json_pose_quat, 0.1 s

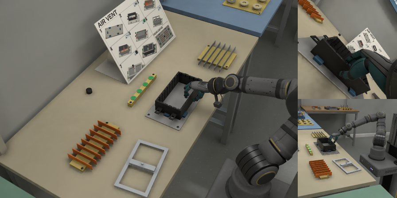R 397 -250 908, 33 -3 -94, 94 1 33, 20, tips 13 23 105, 20 55 106, 5 55 106. Base. Camera 23 696 1922, 36 -60 -71, -86 -50 -2
{"arm": {"position": [0.397, -0.250, 0.908], "rotation": [0.129, 0.694, 0.699, 0.110], "gripper": 0.020, "thumb": [0.013, 0.023, 0.105], "index": [0.020, 0.055, 0.106], "middle": [0.005, 0.055, 0.106]}, "base": [0.000, 0.000, 0.000]}

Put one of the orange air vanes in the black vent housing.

{"arm": {"position": [0.397, -0.250, 0.933], "gripper": 0.019}}
